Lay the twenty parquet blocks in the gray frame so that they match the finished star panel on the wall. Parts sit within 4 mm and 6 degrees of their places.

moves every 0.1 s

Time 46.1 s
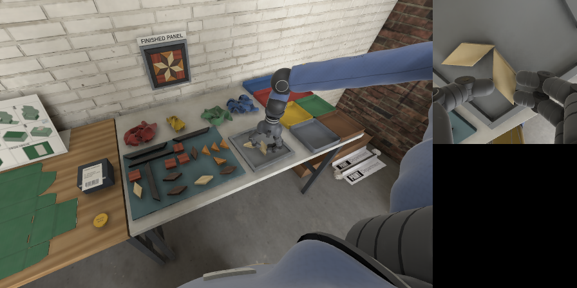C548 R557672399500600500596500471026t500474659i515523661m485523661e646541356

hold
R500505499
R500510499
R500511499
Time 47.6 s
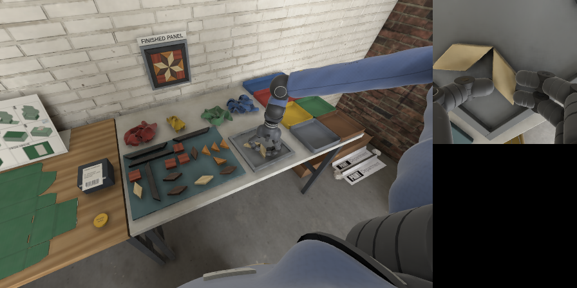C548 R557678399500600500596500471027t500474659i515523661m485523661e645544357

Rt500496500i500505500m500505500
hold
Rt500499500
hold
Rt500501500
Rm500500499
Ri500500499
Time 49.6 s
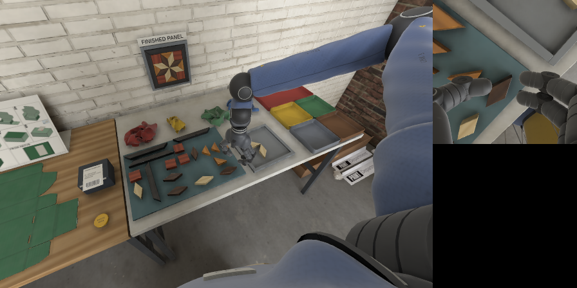C548 R517666376501600500585499448034t500471659i515528660m485527660e618538375

R441500465500511501500e444503527
R442501466499510501500
R443503468499510501500
R455510473500508500500
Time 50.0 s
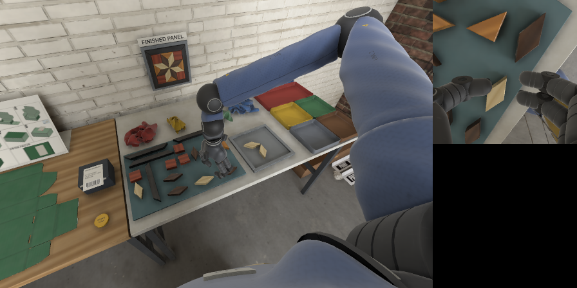C548 R493668362500600500576500435034t500471659i515528660m485527660e591540387

R468514480500506500500e464513511
R482513488e480512505
R491510493500502501500e494509502
R497506496
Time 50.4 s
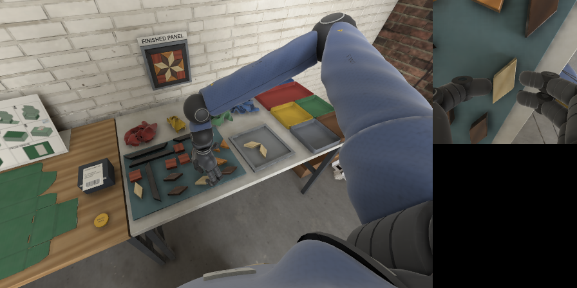C548 R486672357500600500573500431034t500471659i515528660m485527660e579544390

R499502499
hold
R499499499
hold
hold
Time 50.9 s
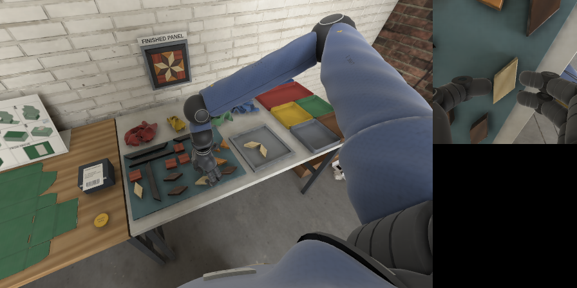C548 R486673357500600500573500431034t500471659i515528660m485527660e578545390

R500504499
R500508499
R500509499
R500507498
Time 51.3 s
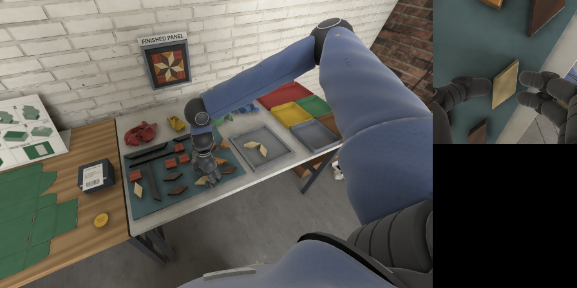C548 R486677358500600500573500431034t500471659i515528660m485527660e578547390

R500505498
hold
hold
R499499499t500504499i500496500m500496500
Rt500505499i500495500m500495500
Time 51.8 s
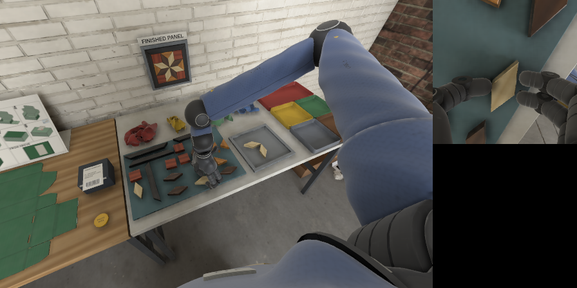C548 R486678357500600500573500431033t500471659i515528660m485527660e578548390

Rt500505500
Rt500499500i500495500m500499500
Rt500501499i500498499m500498499
hold
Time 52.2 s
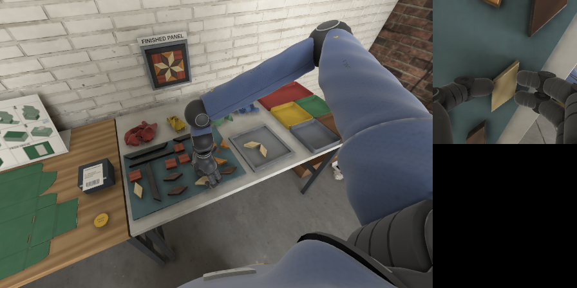C548 R486678357500600500573500431028t500473659i515523660m485524660e578548390

R499499499t500503498i500499499m500497499
R499495499t500503499
R499491499
R500487498t500503499i500498500
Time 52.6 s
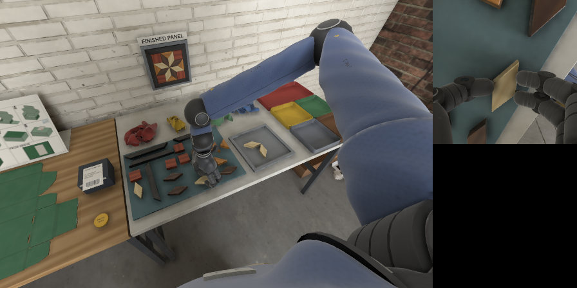C548 R486676357500600500573500431027t500474658i515523659m485524660e578547390

R500485498t500504498m500496499
R499487498i500497499
R499490499t500505498i500496499m500495499
R499494499t500506498m500495498
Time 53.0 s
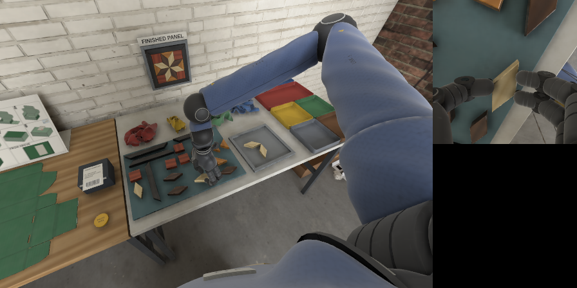C548 R486671357500600500573500431027t500474658i515523660m485524660e579544390

R499497499i500495498m500494498
Rt500507497
hold
R500498499t500508496i500494497m500493497
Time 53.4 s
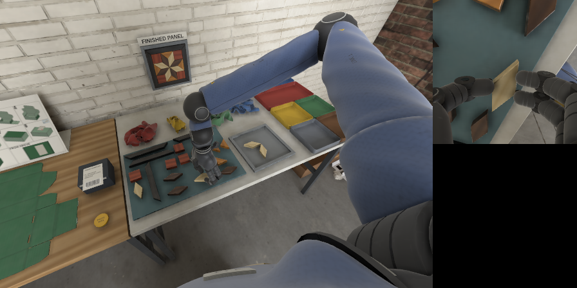C548 R486671357500600500573500431027t500474659i515523660m485523660e579544390

R503494501
R509490506500501500500
R523486515500503500500t500510496i500492497m500491497e534489491
R537486523500504500500e549489485
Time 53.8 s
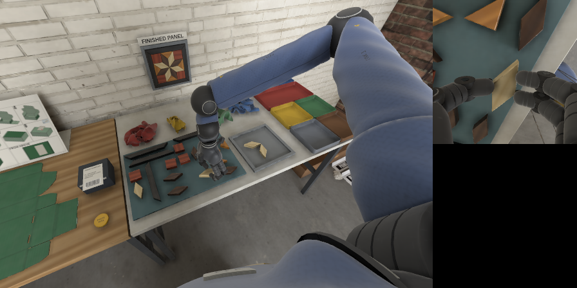C548 R494666362500600500571500429027t500474659i515523660m485523660e587541388

R546489529500505500500e558492481
R551494532500506500500t500511494i500491496m500490495e561497477
R550497534500506500500e558501475
R550500533500506499500t500513493e552504475
